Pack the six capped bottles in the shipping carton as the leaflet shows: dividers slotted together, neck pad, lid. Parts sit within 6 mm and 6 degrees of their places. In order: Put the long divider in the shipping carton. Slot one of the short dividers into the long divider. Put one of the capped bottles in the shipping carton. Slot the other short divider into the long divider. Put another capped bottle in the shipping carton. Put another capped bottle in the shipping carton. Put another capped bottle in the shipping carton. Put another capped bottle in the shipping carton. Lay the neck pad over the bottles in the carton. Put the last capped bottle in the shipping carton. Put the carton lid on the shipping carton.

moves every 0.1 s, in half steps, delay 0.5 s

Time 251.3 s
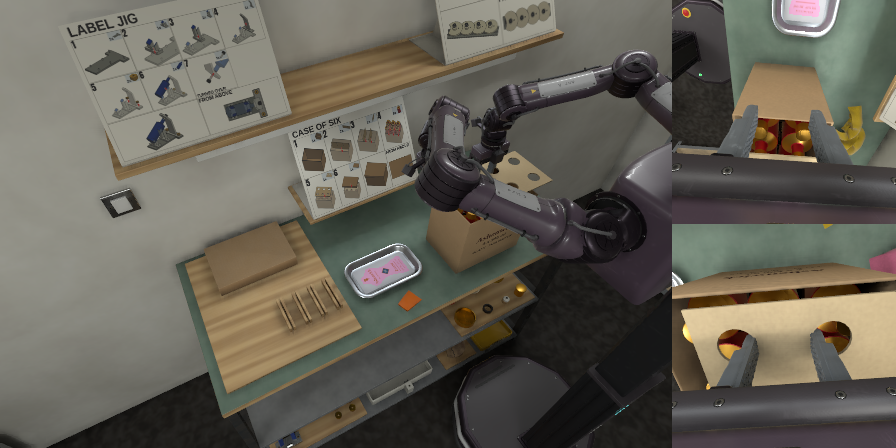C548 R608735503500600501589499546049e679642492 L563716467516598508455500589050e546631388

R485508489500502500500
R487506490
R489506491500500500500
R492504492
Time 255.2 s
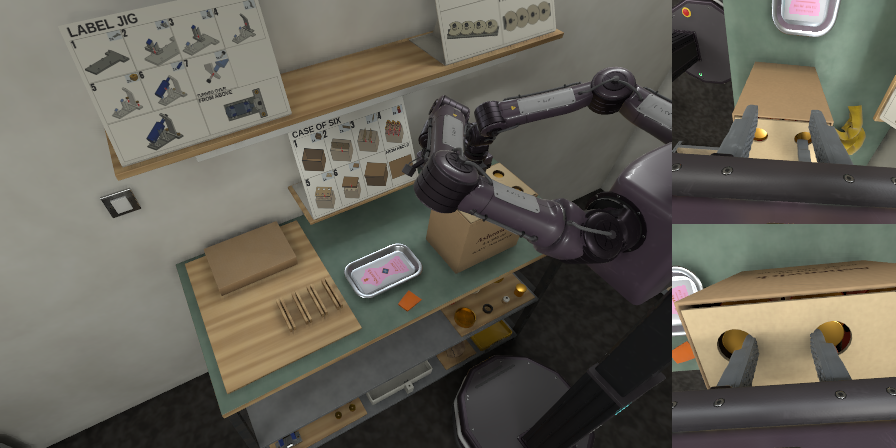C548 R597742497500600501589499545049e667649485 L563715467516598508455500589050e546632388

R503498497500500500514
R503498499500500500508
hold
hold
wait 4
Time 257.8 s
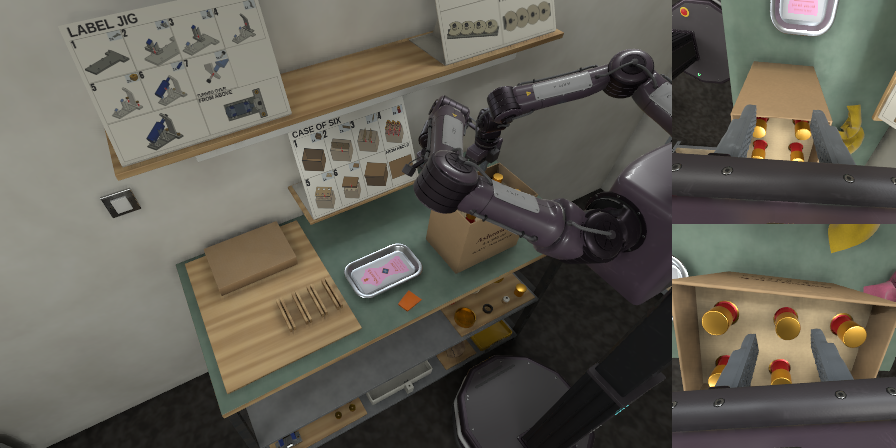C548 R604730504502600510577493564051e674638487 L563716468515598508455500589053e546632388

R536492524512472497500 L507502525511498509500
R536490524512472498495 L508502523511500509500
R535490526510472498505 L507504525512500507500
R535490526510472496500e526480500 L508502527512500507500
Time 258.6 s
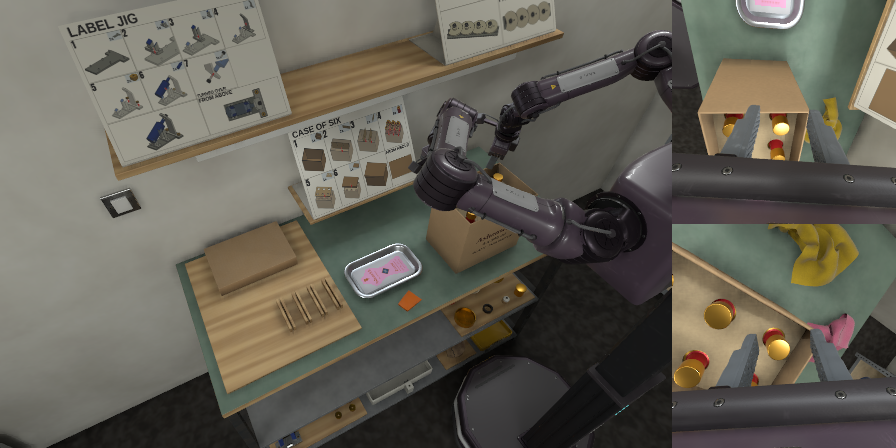C548 R619727516497596527541476588046e689629491 L565717477505598521455483588046e546633390

R535492526512472498500e543500507 L507502525512500507500
R535492526512472497500e547512511 L505502524512500507500
R533492525512472497500e552518516 L506502522511500509500
R533490525510472498500e555520515 L507502525512500507500
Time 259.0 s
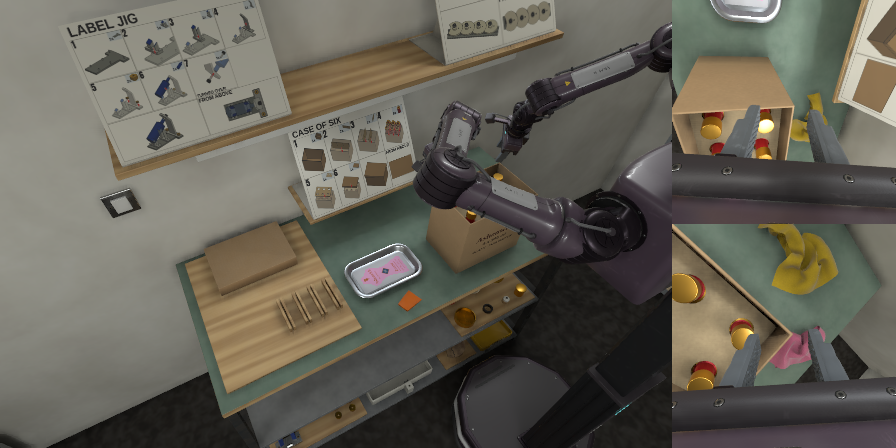C548 R626725522493594534520468592046e696625492 L565718483500595530456473586046e546633392

R534492523510472498500e558522512 L507504525512498507500
R534492521512472497503e560526508 L507502525511498509503
R533492520510474498500e556528506 L506500522509500508500
R528494516508476497500e552528505 L505500519508500506500
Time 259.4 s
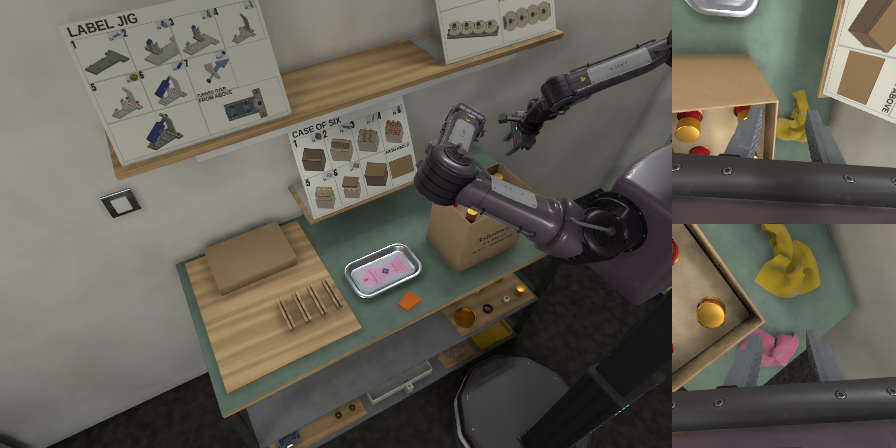C548 R633724528487591540499459591042e707624493 L566719489494593537458464583042e547634395

R524494515508480497500 L505502515509500504500
R517494511507484499495e532518501 L502502510507500503495
R510494507504490500500 L502500505
R507498503503494499500e512518503 L501498503501500503500
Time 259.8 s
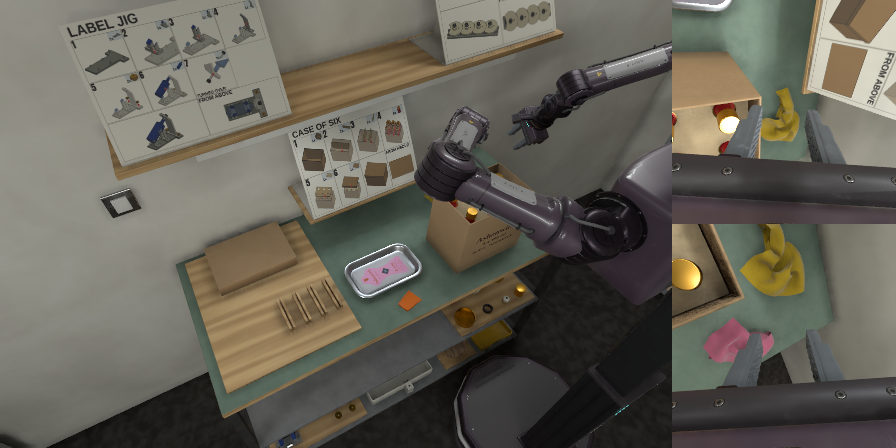C548 R640722535479587544476451584042e724630496 L567720495487588546460453579042e548634399

L502498501501500503505
hold
L501498498
hold
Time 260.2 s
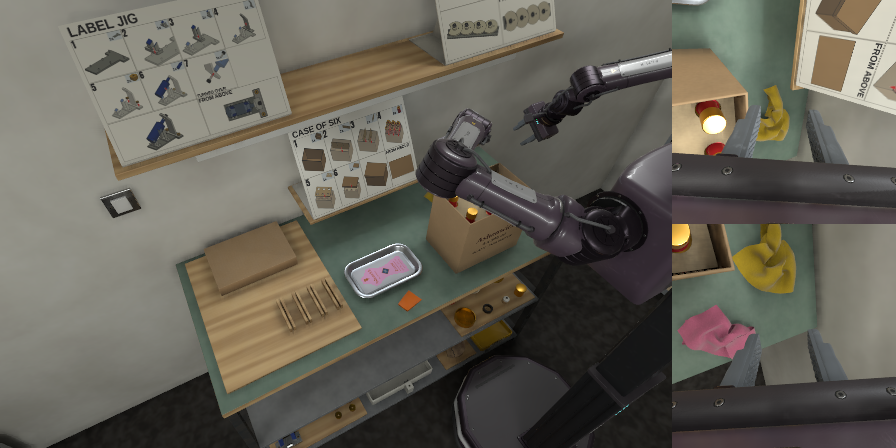C548 R644721538474585545464448577045e731633496 L568721499485585550462448576045e548635400

hold
hold
hold
hold
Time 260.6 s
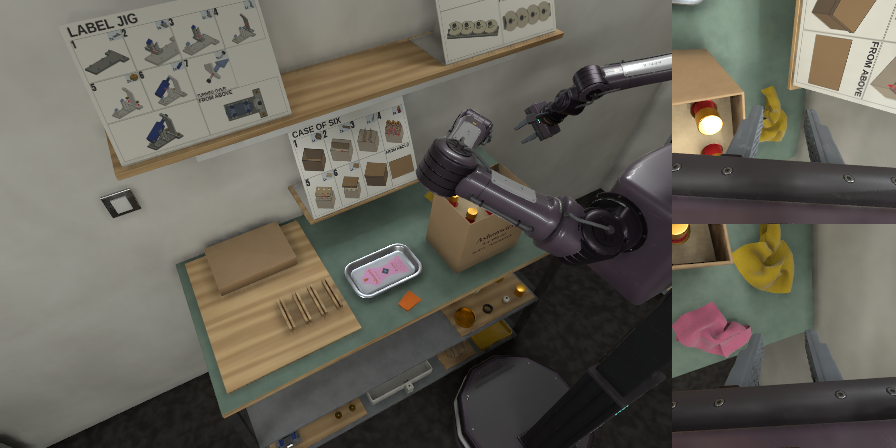C548 R645721539473585546462447576040e733635496 L568721500484585551462447576040e548635401

hold
hold
R499498497 L500498496
hold
L499500497
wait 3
B500502500
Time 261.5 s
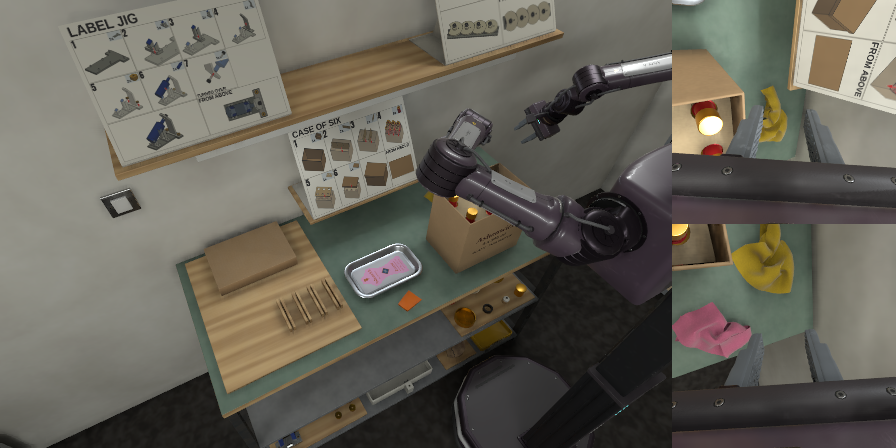C548 R645721539473585546462447576040e733635496 L568721499484585551462447576040e548635401

B500507500
B500512500
B500517500
B501521500
B501526500
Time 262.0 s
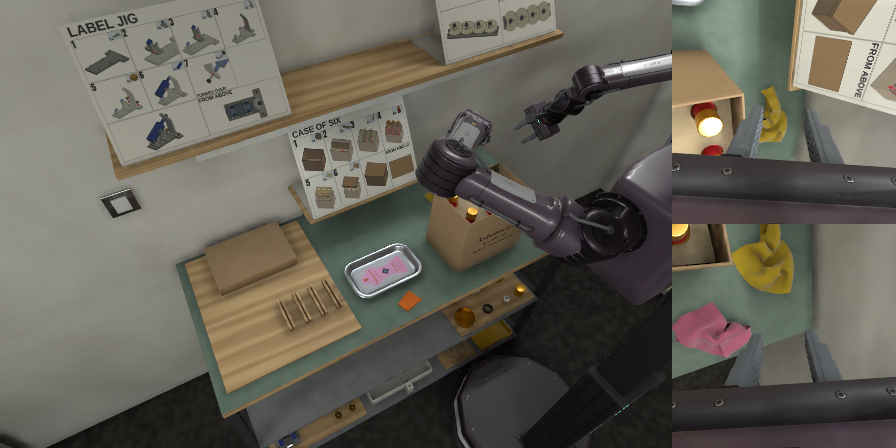C548 R645721539473585546462447576040e733635496 L568721499484585551462447576040e548635401

B501530500
B500534500
B501538500
B501542500
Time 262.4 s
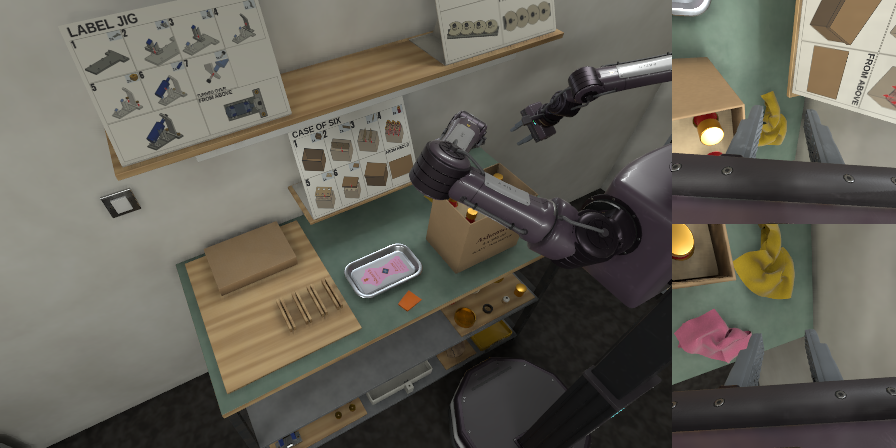C548 R639721536473585546462447576040e726635493 L562721496484585551462447576040e541635398

B501545500
B501549500
B501552500
B501554500
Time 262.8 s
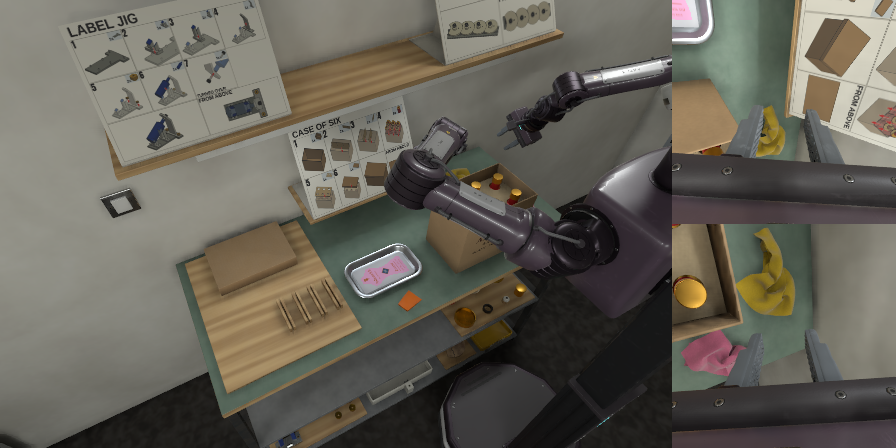C548 R627721530473585545462447576040e717635489 L550721491484585551462447576040e532635393

B501557500
B501559500
B502561500
B502562500
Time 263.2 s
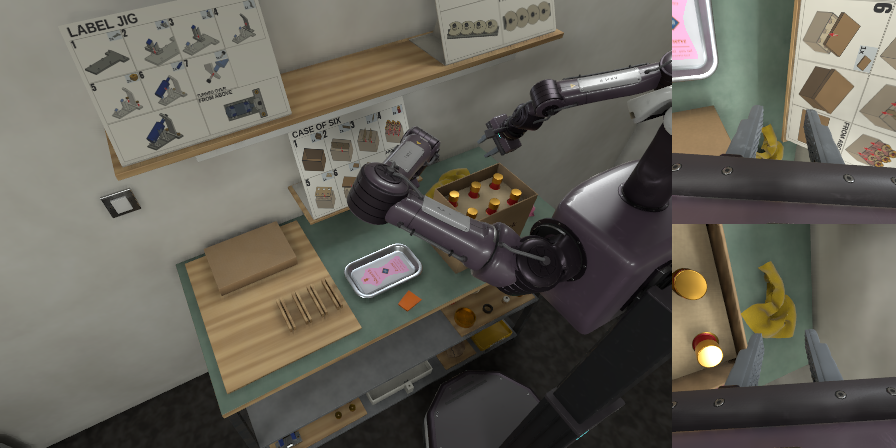C548 R608721521473585546462447576040e699635480 L531721482484585551462447576040e514635385

B501563500
B501564500
B502565500
B502565500
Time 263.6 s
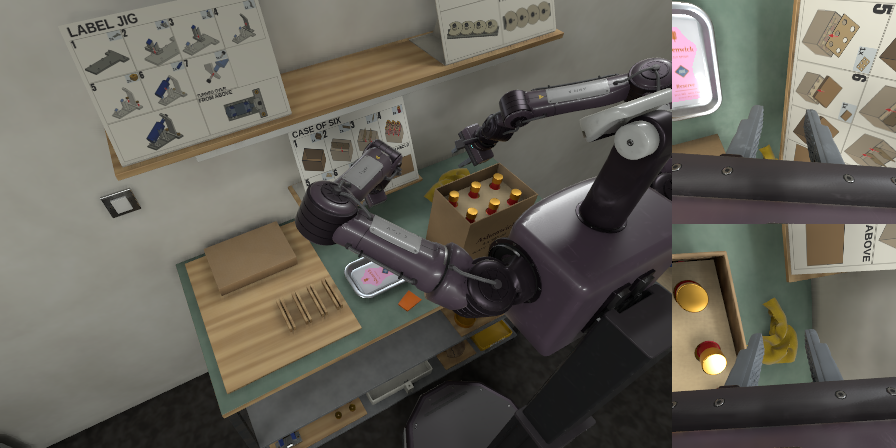C548 R585721510473585546462447576040e676635469 L508721470484585551462447576040e491635373

B501564500
L501498498 B501563500
B501562500
B501561500
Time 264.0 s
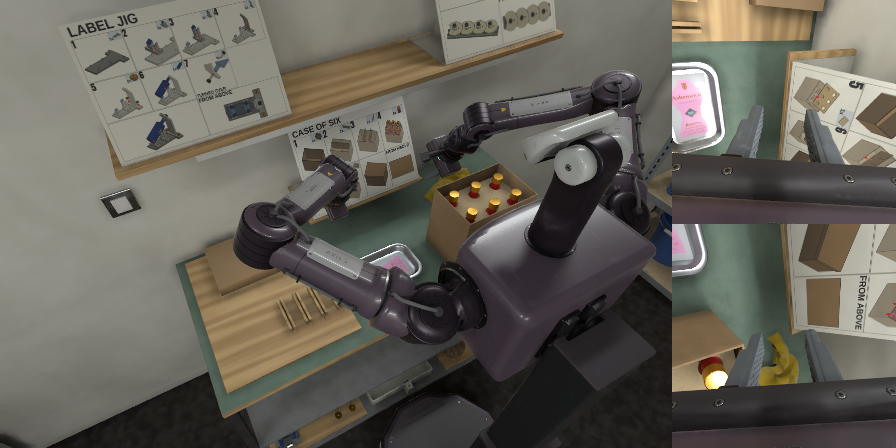C548 R559721497473585546462447576040e650635456 L482721458484585551462447576040e465635361

B501559500
B501557500
B502555500
B502553500
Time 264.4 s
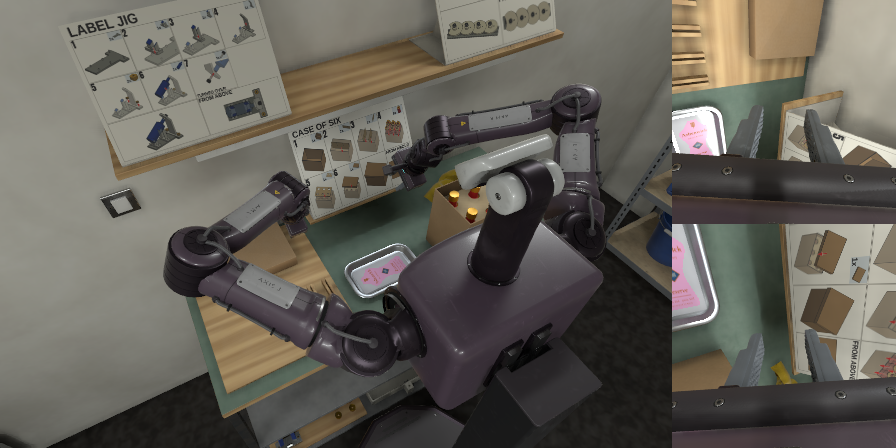C548 R533721485473585546462447576040e624635444 L456721446484585551462447576040e439635349

R503500499 B501549500
B501546500
B501542500
B501539500
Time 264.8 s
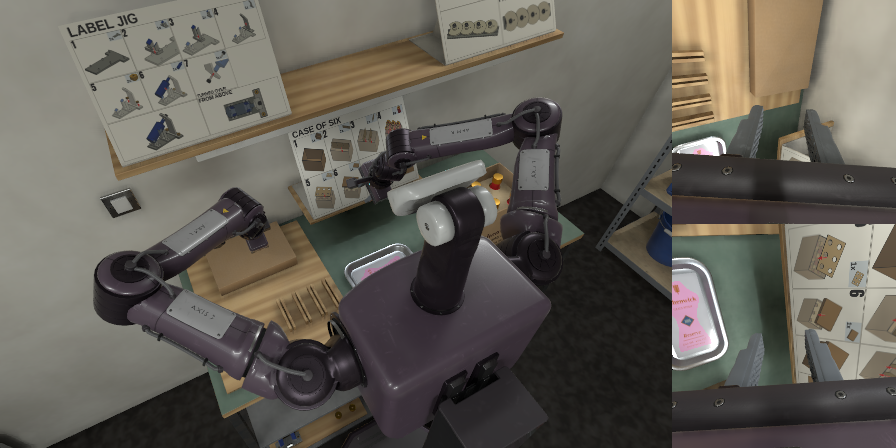C548 R507720472473585546462447576040e595635430 L429721433484585551462447576040e410635335

B500534500
B500530500
B501526500
B501522500
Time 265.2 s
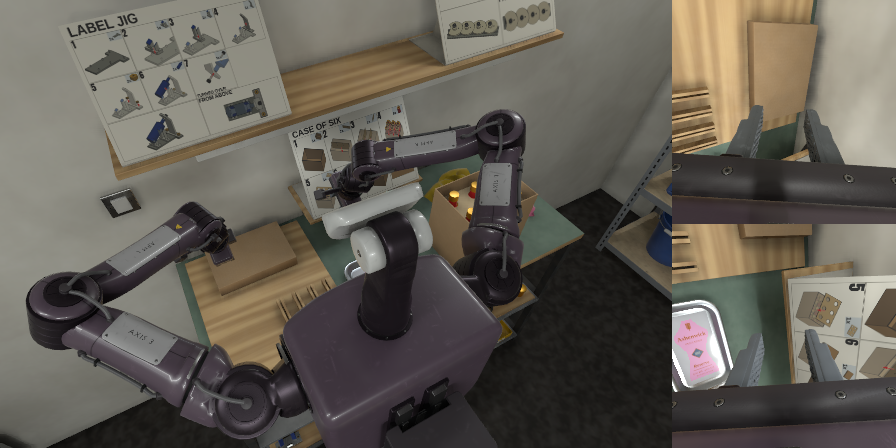C548 R490721464473585546462447576040e580635423 L412721425484585551462447576040e395635328

B500517500
B500512500
B500508500
hold
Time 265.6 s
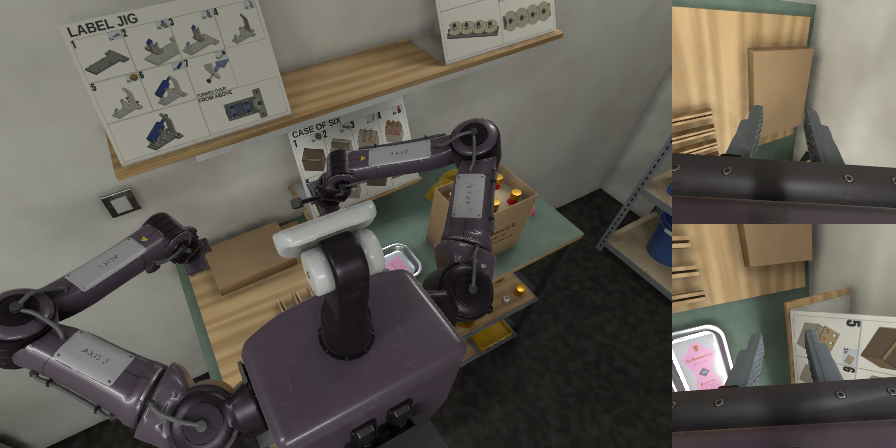C548 R476721457473585546462447576040e566635416 L399721418484585551462447576040e381635321

hold
hold
hold
hold
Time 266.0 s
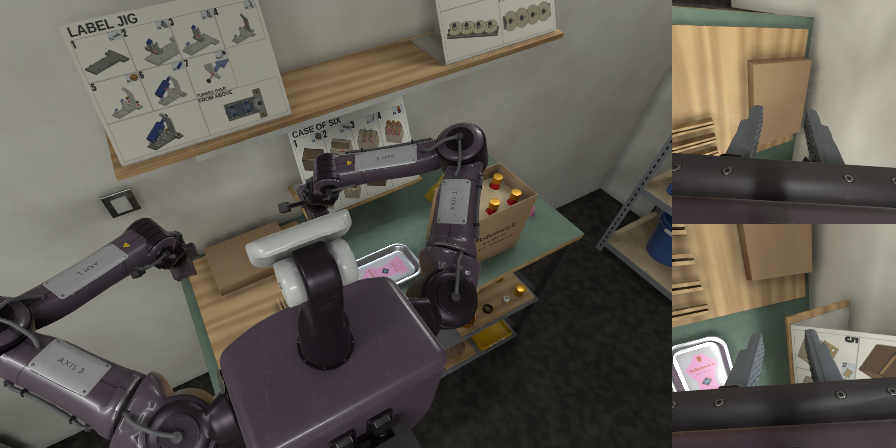C548 R470721454473585546462447576040e558635412 L393721415484585551462447576040e373635317

hold
hold
R502504496e495508502 L502504496e502508505
R503518497e495520502 L503516497e502520505
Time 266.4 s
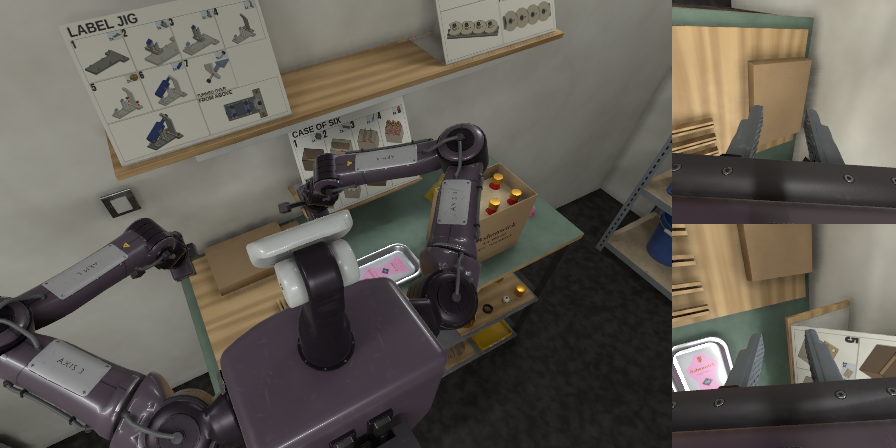C548 R470721455473585546462447576040e558635412 L393721415484585551462447576040e373635317

R503530499e495534502 L503530499e502534505
R500540500e495544502 L501540498e501542507
R501550498e494548504 L501550498e501548507
R501550498e494548504 L501552498e501550507
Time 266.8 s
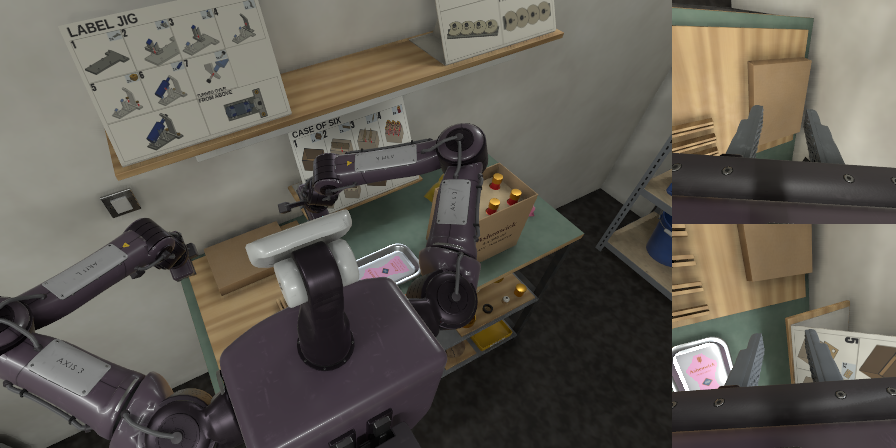C548 R470721454473585546462447576040e558635412 L393721415484585551462447576040e373635317

R502546496e495546502 L501546498e499548506
R502540496e495544502 L502540496e500544504
R502538496e495542502 L502538496e502542505
R501536498e495542502 L501538498e502542505
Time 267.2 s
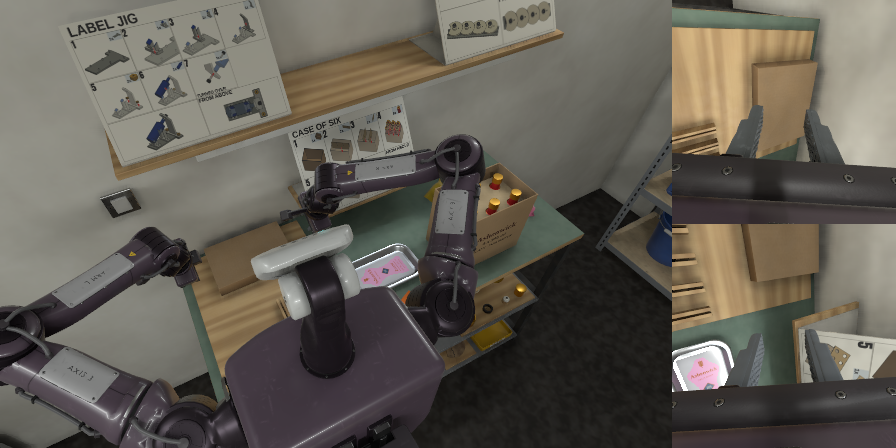C548 R470729455473585546462447576040e558642412 L393729415484585551462447576040e373642317

R501536498e495542502 L501536498e502542505
R501540498e495542502 L501538498e502542505
R501540498e495542502 L501540498e502542505
R501538498e495542502 L501540498e502542505
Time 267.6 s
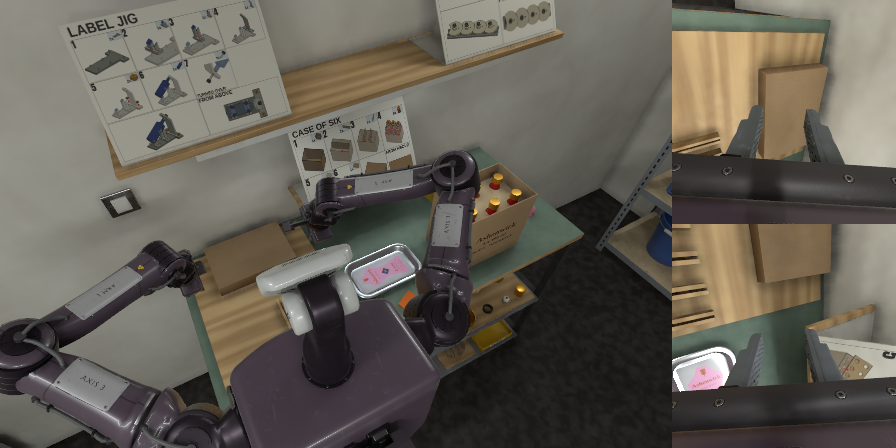C548 R470740455473585546462447576040e558652412 L393740415484585551462447576040e373652317

R502536496e497542503 L502538496e500542504
R502534496e497540503 L502534496e500538504
R501526498e496534500 L501526498e503532503
R503514499e496524498 L501512498e504524502
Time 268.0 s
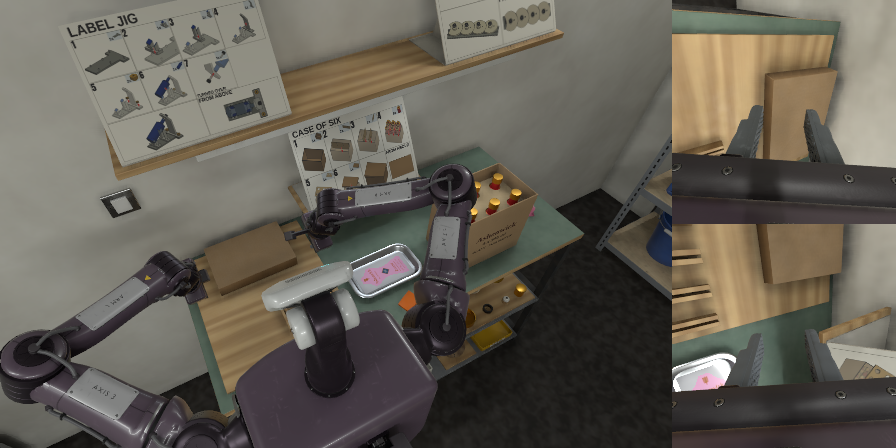C548 R470749455473585546462447576040e558661412 L393749415484585551462447576040e373661317

hold
hold
hold
R501502498 L501502498
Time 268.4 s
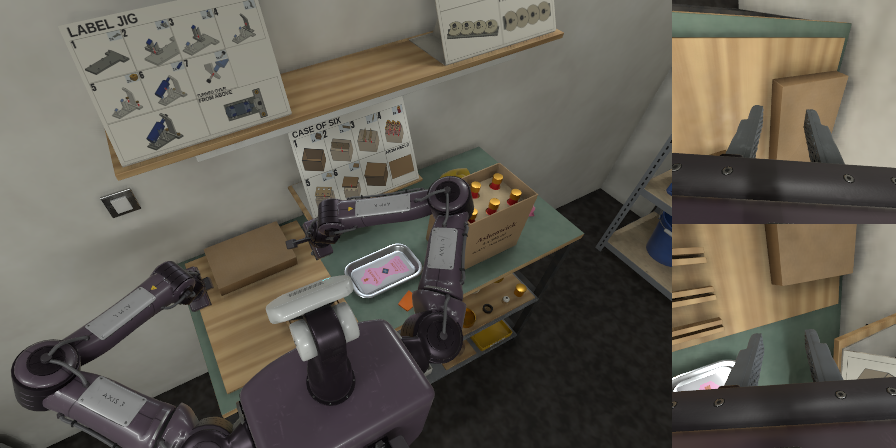C548 R470758455473585546462447576040e558672412 L393758415484585551462447576040e373671317

hold
R500502500 L500502500
R499504502 L499502502
R498508506 L499506506
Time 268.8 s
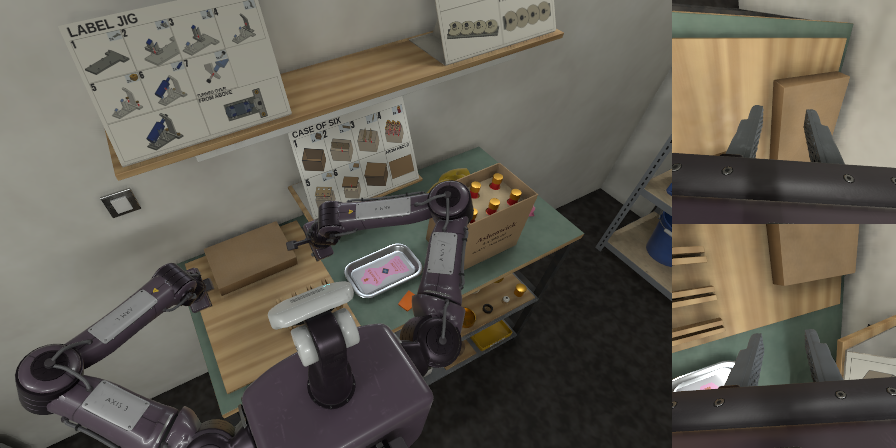C548 R470758454473585546462447576040e558673412 L393758415484585551462447576040e373673317

R493512510 L499512513
R489518517 L497520518
R484522522 L494524525
R484528528 L489528530e503530529
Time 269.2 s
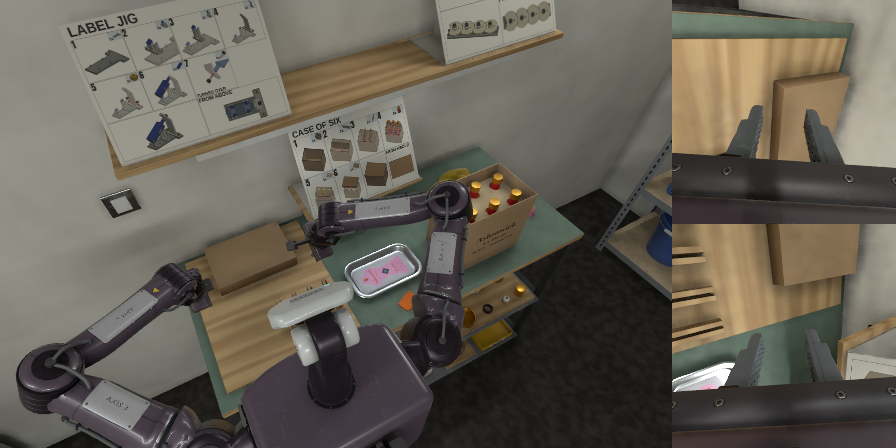C548 R470758455473585546462447576040e558673412 L393758416484585551462447576040e373673317

R482532532 L488530534
R483532534 L490532535
R482532532 L491532537
R480532531 L493532538
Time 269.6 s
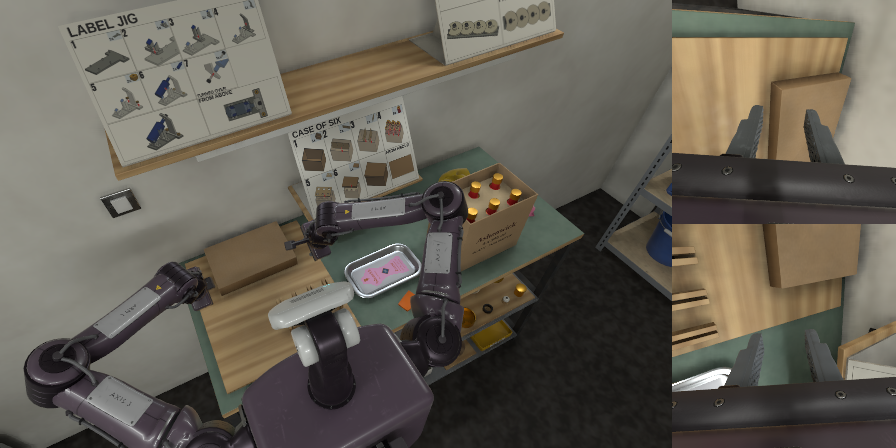C548 R468762458473585546462447576040e556674413 L392762419484585551462447576040e374674320

R480532531 L491530537
R480532533e467538510 L489530537
R481532533 L490532535
R481530533 L491532535
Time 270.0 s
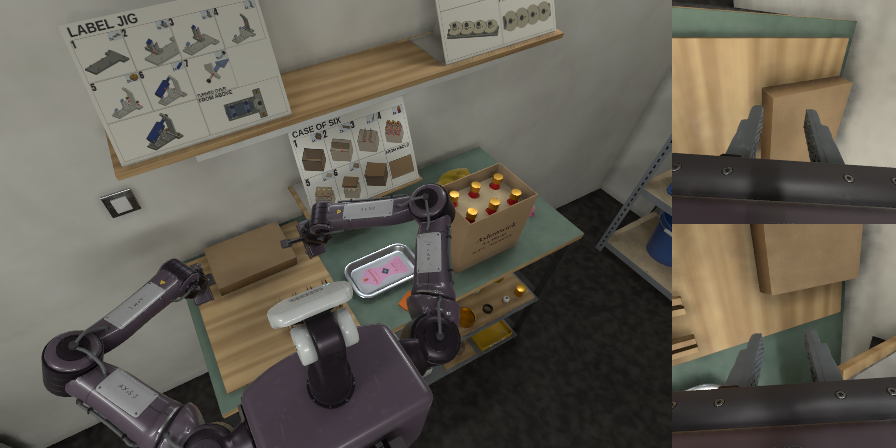C548 R463770467473585545462447576040e548679416 L389770429484585550462447576040e376681329

R480528531 L491530535
R482528527 L491526531
R485526524 L493524527
R487522521 L492522525
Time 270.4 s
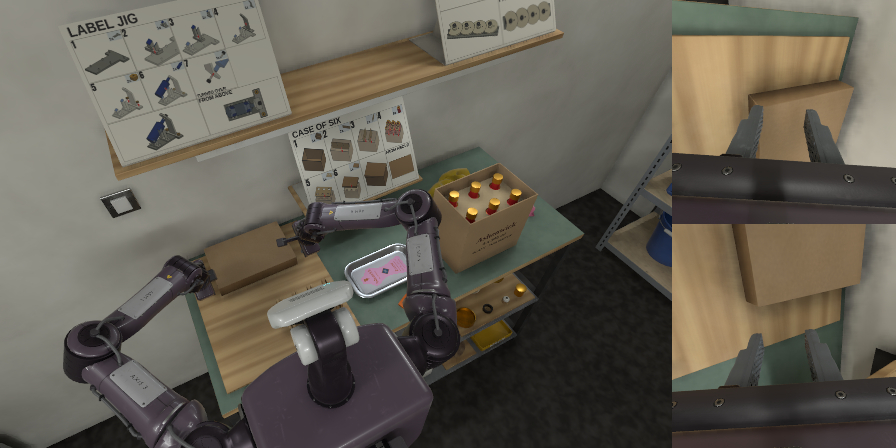C548 R459777474473585545462447576040e542684418 L386777437484585551462447576040e378685334

R489520517 L493520521
R491518516 L492520518
R492514514 L491518516
R492516514 L494516515
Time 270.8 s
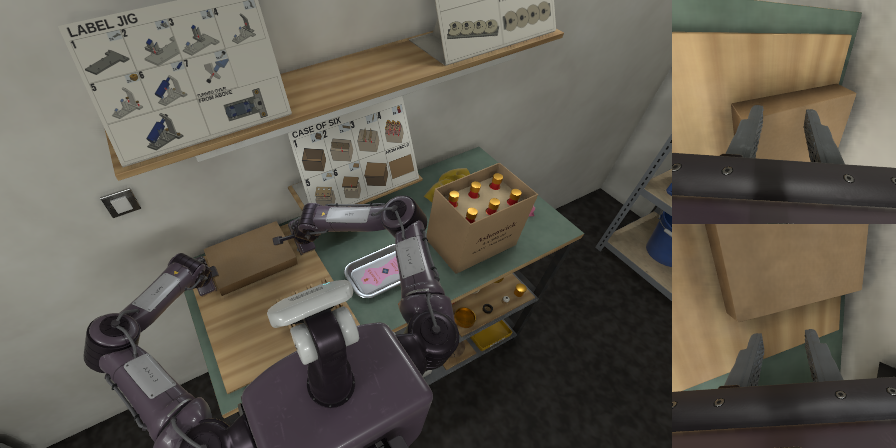C548 R454784481473585545462447576040e534690418 L384784444484585550462448576040e383690341

R494516515 L492516514
R495518513 L494518515
R494516515 L492518514
R493516512 L495514513
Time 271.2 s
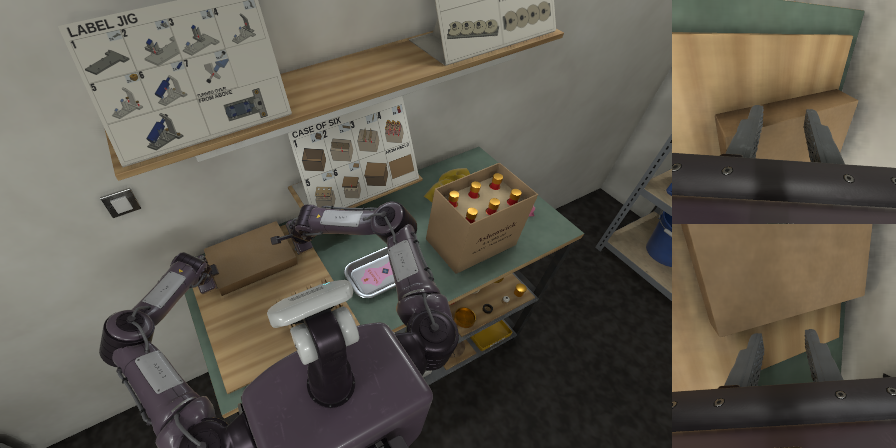C548 R451789485473585545462447576040e529695418 L382789450484585551462447576040e386695346

R496514509 L495512511
R498510506 L496510509
R498506506 L498510506
R497504503 L498506504
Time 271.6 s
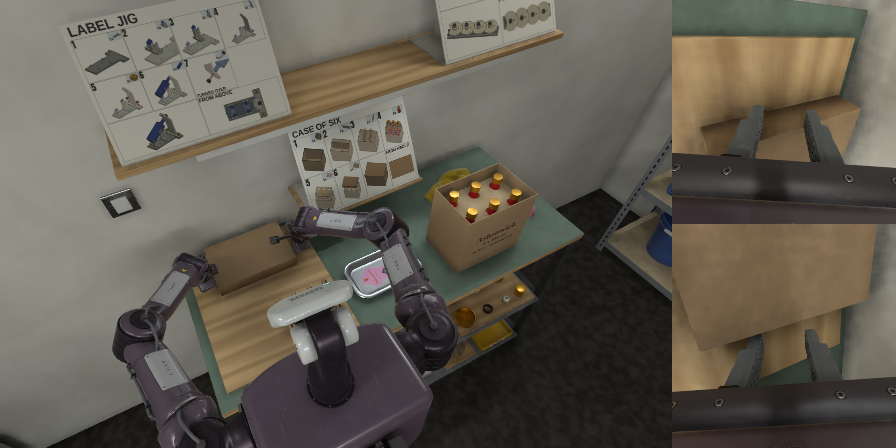C548 R449793489473585546462447576040e524699417 L380794454484585551462447576040e390700350

R498504499 L497502501
R500500500 L499502497
R503498499 L502500496
hold
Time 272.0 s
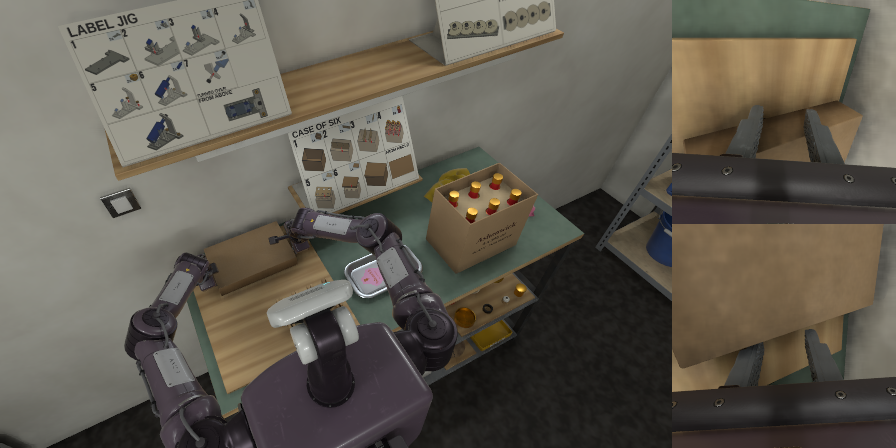C548 R448796492473585545462447576040e520703416 L379797457484585551462447576040e394704352

hold
hold
hold
hold
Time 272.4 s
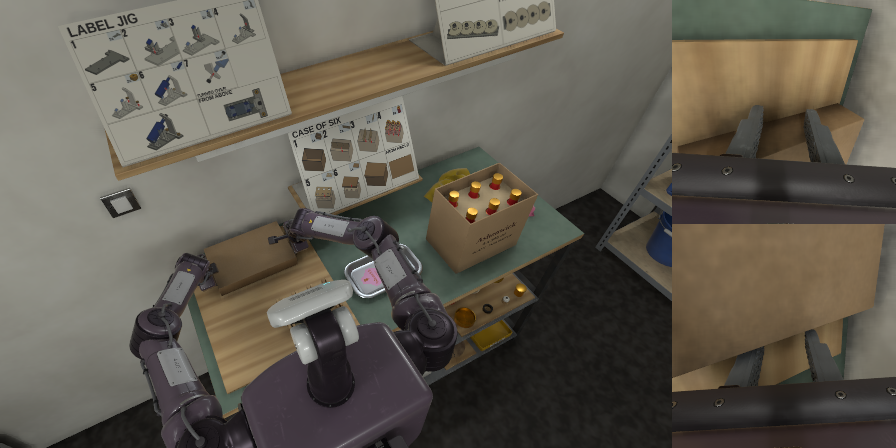C548 R447797493473585546462447576040e518704416 L378798458484585551462447576040e396706354

hold
hold
R502496494
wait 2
R503498497
L502496496
R501498494 L503496497
R495498491 L507496499
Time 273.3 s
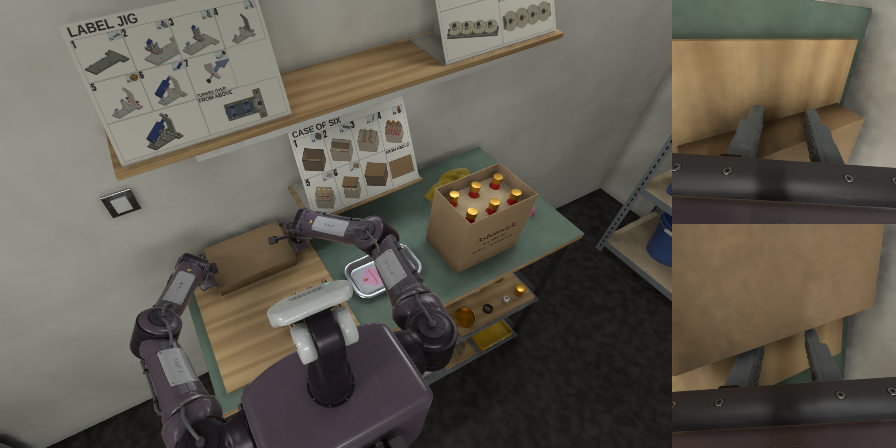C548 R447797492473585546462447576040e518704416 L378798458484585551462447576040e396706354

R492498492 L511498500
R492498492 L511498500
R492498492 L511498500
R491498492 L513498501
L515498500
R489498489
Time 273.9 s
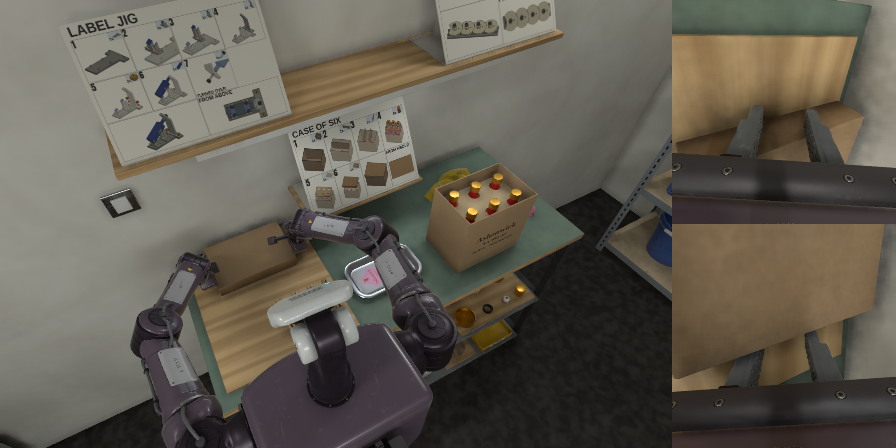C548 R447797492473585546462447576040e518704416 L379797458484585551462447576040e396706354

hold
hold
hold
hold
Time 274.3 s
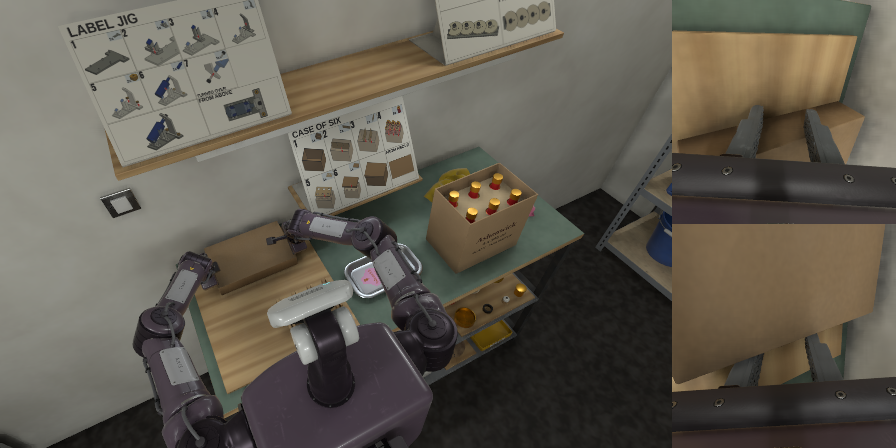C548 R446797492474585546462447576040e517704415 L379798458483585550462447576040e397706354

L516498503
hold
hold
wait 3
R489496489 L517496501
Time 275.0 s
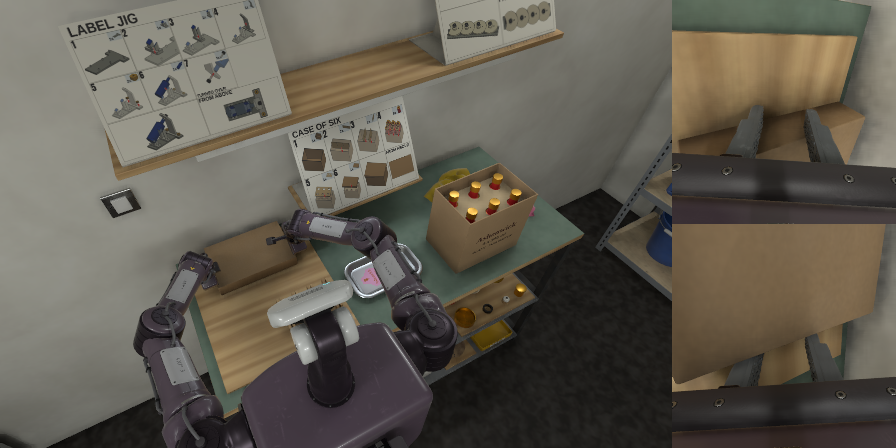C548 R446797492474585546462447576040e517704415 L379798459482585550462447576040e397706355

R489494489 L515494500
R489492489 L515492500
R490490487 L515488500
R490486487 L516486498
R490484487 L516482498
R491482485 L517480496
R492480483 L517478496
R493478482 L518478494
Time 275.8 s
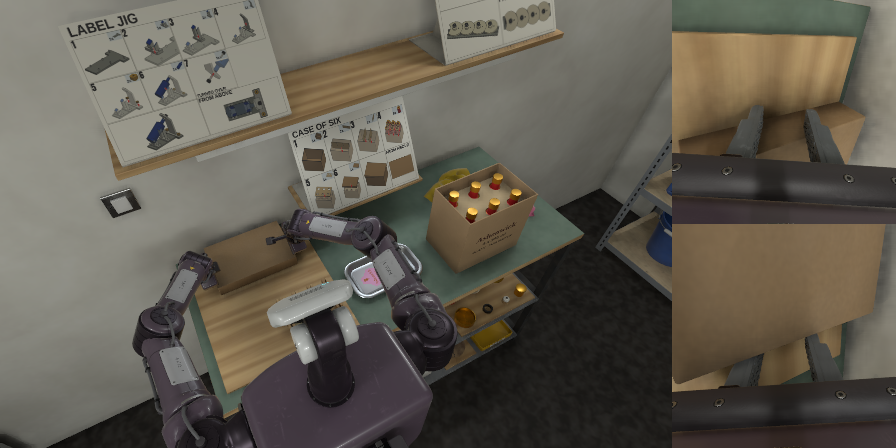C548 R446797492474585546462447576040e517704415 L379797458482585550462447576040e397705354

R493478482 L517478492
R493478482 L517478492
R492480483 L518480494
R491482485 L517482496
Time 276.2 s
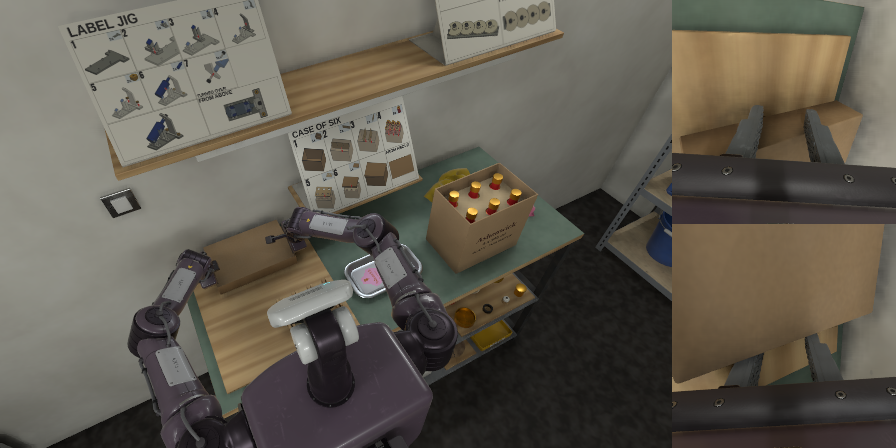C548 R446794491474585546462447576040e518702416 L379794458482585550462447576040e395703353

R491486485 L514486497
R490490487 L516490498
L515492500
R489494489
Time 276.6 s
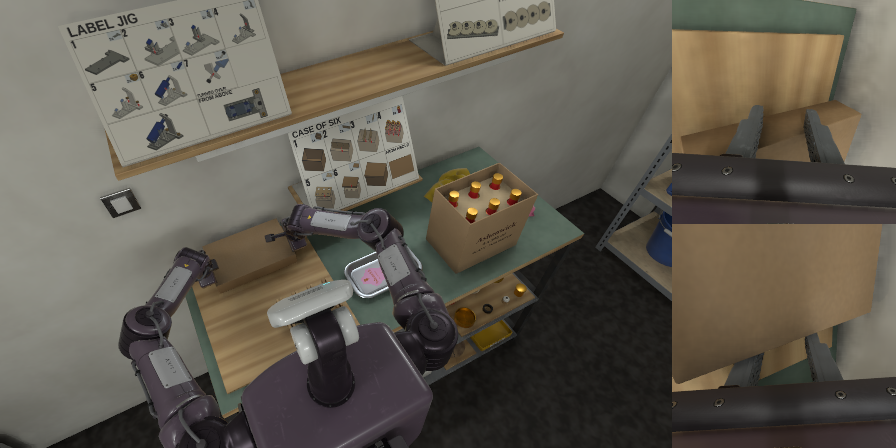C548 R447790489474585546462447576040e521698417 L380790456482585550462447576040e392700351

hold
hold
hold
hold
